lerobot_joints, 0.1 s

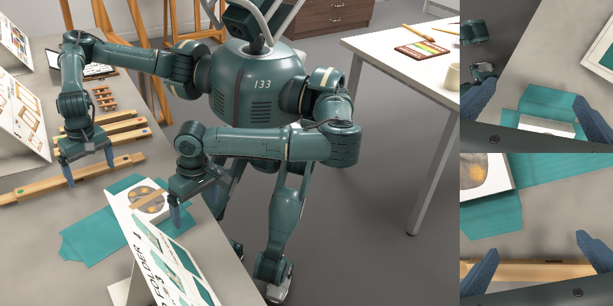R joints 120 57 -116 105 -75 85 -26, 445 -285 67, 0 0 -100, 94 -34 0, 104. L joints 105 20 -97 95 -76 87 -36, 443 33 64, 0 0 -100, 94 -34 0, 104. Torso joints 255. Base. Camera 1035 414 761, -72 -35 -60, -44 90 0
{"right_j1.pos": 119.5, "right_j2.pos": 56.8, "right_j3.pos": -116.1, "right_j4.pos": 104.7, "right_j5.pos": -74.9, "right_j6.pos": 85.3, "right_j7.pos": -26.4, "right_grip.pos": 95, "left_j1.pos": 104.8, "left_j2.pos": 19.8, "left_j3.pos": -97.2, "left_j4.pos": 94.7, "left_j5.pos": -76.4, "left_j6.pos": 86.8, "left_j7.pos": -36.0, "left_grip.pos": 95, "t1.pos": 255.1, "forward.pos": 0.0, "left.pos": 0.0, "turn_left.pos": 0.0}

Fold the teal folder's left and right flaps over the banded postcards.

{"right_j1.pos": 118.0, "right_j2.pos": 57.0, "right_j3.pos": -116.7, "right_j4.pos": 104.8, "right_j5.pos": -76.4, "right_j6.pos": 84.1, "right_j7.pos": -26.4, "right_grip.pos": 95, "left_j1.pos": 103.6, "left_j2.pos": 19.6, "left_j3.pos": -98.2, "left_j4.pos": 95.0, "left_j5.pos": -77.9, "left_j6.pos": 85.8, "left_j7.pos": -36.2, "left_grip.pos": 95, "t1.pos": 254.9, "forward.pos": 0.1, "left.pos": -0.1, "turn_left.pos": 0.0}
